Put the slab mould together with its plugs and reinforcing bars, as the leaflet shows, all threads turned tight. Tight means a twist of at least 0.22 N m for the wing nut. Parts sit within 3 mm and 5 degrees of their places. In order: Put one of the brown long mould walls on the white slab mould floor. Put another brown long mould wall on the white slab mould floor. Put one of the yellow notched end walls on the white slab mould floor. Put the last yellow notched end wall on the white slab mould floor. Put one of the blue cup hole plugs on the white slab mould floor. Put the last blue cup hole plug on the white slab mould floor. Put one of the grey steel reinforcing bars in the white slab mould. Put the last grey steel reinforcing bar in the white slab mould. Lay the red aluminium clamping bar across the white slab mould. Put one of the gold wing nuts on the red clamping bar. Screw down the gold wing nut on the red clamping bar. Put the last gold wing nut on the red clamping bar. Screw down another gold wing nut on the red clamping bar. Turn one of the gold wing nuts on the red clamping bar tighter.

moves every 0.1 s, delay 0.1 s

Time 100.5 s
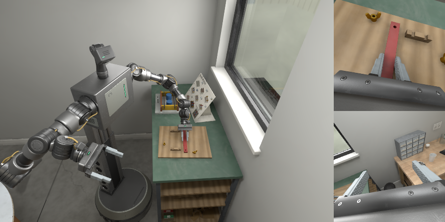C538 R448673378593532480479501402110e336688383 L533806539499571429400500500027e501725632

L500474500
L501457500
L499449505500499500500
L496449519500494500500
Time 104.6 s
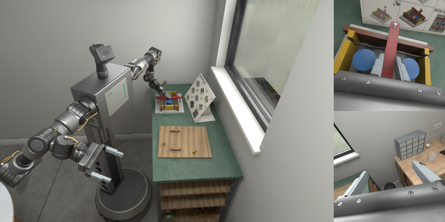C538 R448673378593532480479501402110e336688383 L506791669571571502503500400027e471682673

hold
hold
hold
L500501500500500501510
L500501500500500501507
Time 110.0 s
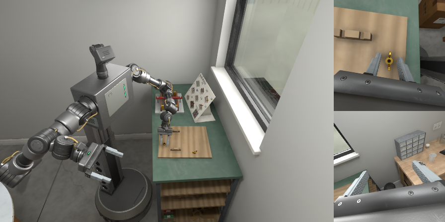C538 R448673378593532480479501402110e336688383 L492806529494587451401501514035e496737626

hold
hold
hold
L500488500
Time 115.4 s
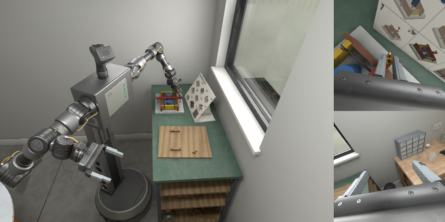C538 R448673378593532480479501402110e337688383 L532786671542587528556500417016e474671671

L499504500
hold
hold
hold
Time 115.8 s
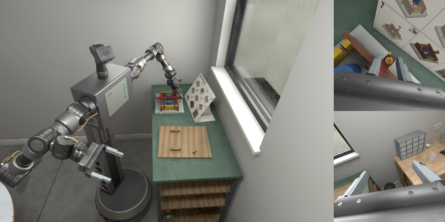C538 R448673378593532480479501402110e337688383 L532787671541587528556500417049e475672671

hold
L500500501
L497502504
L492504507
L484503501
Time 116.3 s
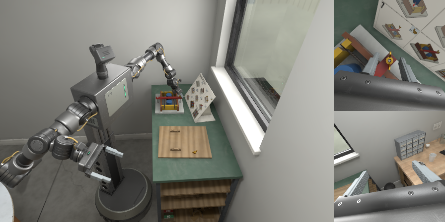C538 R448673378593532480479501402110e337688383 L531787671541587528556500417049e475672671

L478501494
L476499499
L478499511
L489500522
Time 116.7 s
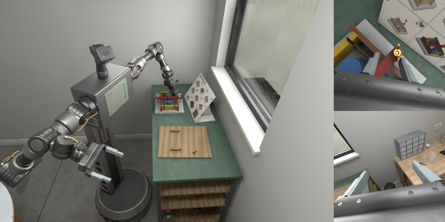C538 R448673378593531480479501402110e336688383 L523788672541587528556500417050e474668671

L500501527
L513500526
L522500521
L528500512
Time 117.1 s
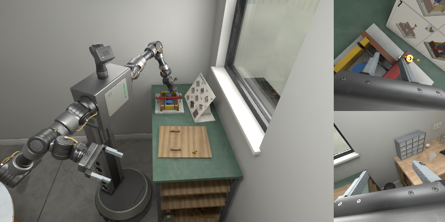C538 R448673378593531480479501402110e337688383 L524788681541587528555500417049e474668671

L529500500
L522500486
L513500477
L499499474
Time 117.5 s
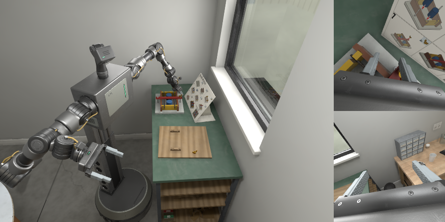C538 R448673378593532480479501402110e337688383 L533788681541587528556501417049e475672671

L487500475
L476501479
L472502484499500500500
L473500500
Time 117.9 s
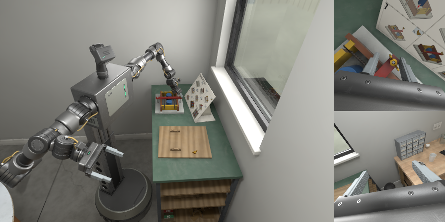C538 R448673378593532480479501402110e337688383 L529788672541587528556500417049e475671671

L477499514
L489500523
L501500527
L514500526
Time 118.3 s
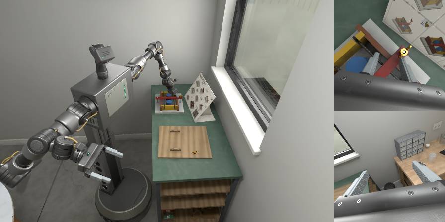C538 R448673378593532480478501402110e336688383 L521788674541587527556500417050e474667671

L523500521
L528500511
L527500499
L521500485
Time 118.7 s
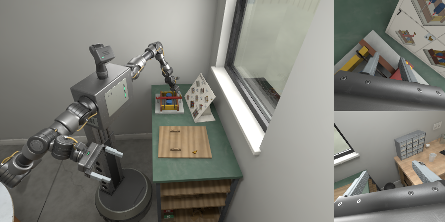C538 R448673378593531480479501402110e337688383 L530788683541587527556500417049e474671671

L513499477
L499499473
L486500475
L475501480
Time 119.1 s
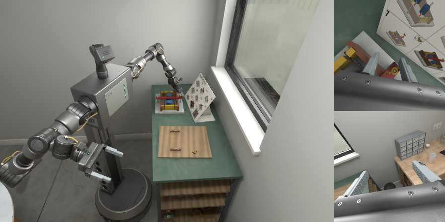C538 R448672378593531480479501402110e337688383 L533788676541587528556500417049e475672671

L471501486
L472500501
L478500515
L490501524
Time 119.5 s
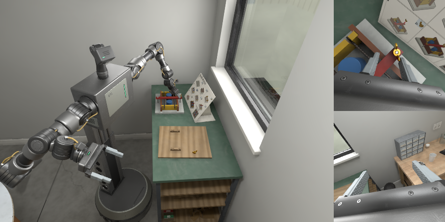C538 R448673378593532480478501402110e336688383 L523788672541587528556500417050e474668671

L503500527
L515500526
L523500520
L528500510
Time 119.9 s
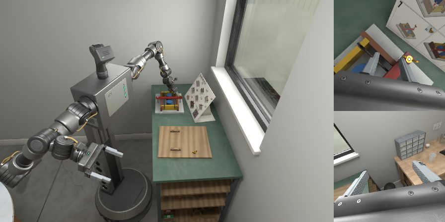C538 R448673378593531480479501402110e337688383 L524788681541587527556500417049e474668671

L528500497
L521500484
L511499476
L497499474
